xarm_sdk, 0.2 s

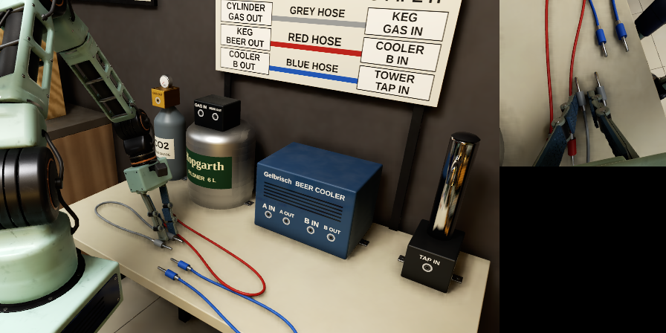R 439 -6 786, -11 -33 -94, -95 30 0, 22. Base. Camera -338 -428 1358, 88 24 -41, 27 -96 3
arm.set_servo_cartesian([439.3, -6.4, 786.2, 179.9, -20.3, -107.6])
arm.set_gripper_position(137)
base.move(0.0, 0.0, 0.0)

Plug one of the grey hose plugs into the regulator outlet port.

arm.set_servo_cartesian([439.3, -6.4, 786.4, 179.9, -20.2, -107.6])
arm.set_gripper_position(2)
base.move(-0.1, 0.0, 0.0)
